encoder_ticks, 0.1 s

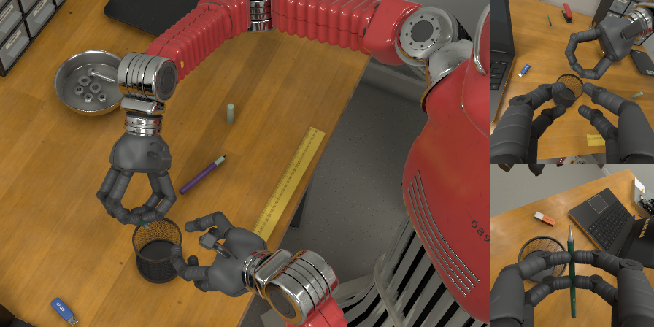R joints 59 54 -44 107 -89 65 -150, 573 -182 140, 33 66 -68, 90 0 44, 1, tips 18 -9 129, 18 8 130, -18 8 129, -18 -9 129. L joints 53 8 -37 119 -134 90 -64, 504 -87 199, 40 -69 -60, -73 -64 25, 22, tips 18 21 147, 18 -17 147, -18 -17 147, -18 17 147. Torso joints 355. Camera 643 386 1257, -21 -47 -86, -94 34 4
2720,2668,1549,3261,1040,2789,338,1,18,-9,129,18,8,130,-18,8,129,-18,-9,129,2648,2139,1627,3404,526,3069,1318,22,18,21,147,18,-17,147,-18,-17,147,-18,17,147,355

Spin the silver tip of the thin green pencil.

2676,2669,1567,3269,1072,2740,261,0,18,6,118,18,-16,111,-18,-16,111,-18,16,110,2641,2122,1604,3361,499,3043,1321,7,18,17,145,18,-10,144,-18,-10,144,-18,10,144,355
